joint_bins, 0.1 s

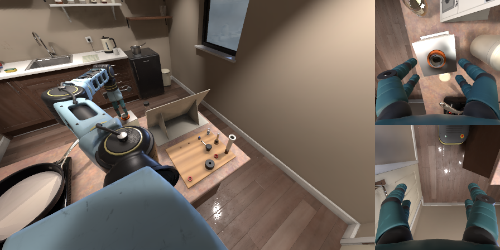R joints -31 147 32 94 -44 77 120, 484 -240 1285, 0 0 -100, 0 100 0, 112, tips 19 -66 131, 19 66 131, -19 66 131, -19 -66 131. L joints 87 118 -95 54 96 -84 23, 77 779 1120, 0 1 -100, -6 -100 -1, 77, tips 19 47 131, 19 -46 131, -19 -46 131, -19 46 131. Torso joints 877. Base. Head 58 45. Camera 95 71 1580, 38 60 -71, 85 -53 0

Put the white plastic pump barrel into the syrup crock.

128 128 128 128 128 128 128 255 128 128 128 128 128 128 128 128 128 128 128 128 128 128 128 128 128 128 128 185 128 128 128 128 128 128 128 128 128 128 128 128 128 128 128 128 128 128
